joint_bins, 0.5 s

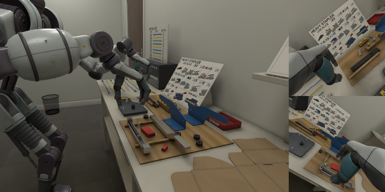R joints 13 71 9 124 62 -63 19, 578 -437 146, -1 1 -100, 98 21 0, 72, tips 21 14 154, 29 108 155, 6 105 155. L joints 62 25 -41 116 20 -99 47, 698 59 135, 0 0 -100, -100 0 0, 18, tips 21 -31 153, 23 -85 155, 8 -55 93. Torso joints 468. Camera 534 -1143 385, 14 95 -30, 99 -14 0

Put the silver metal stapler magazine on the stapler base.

117 121 131 101 131 146 102 86 128 135 128 128 115 128 128 117 128 128 128 128 128 128 128 128 40 128 128 128 128 128 128 128 128 128 128
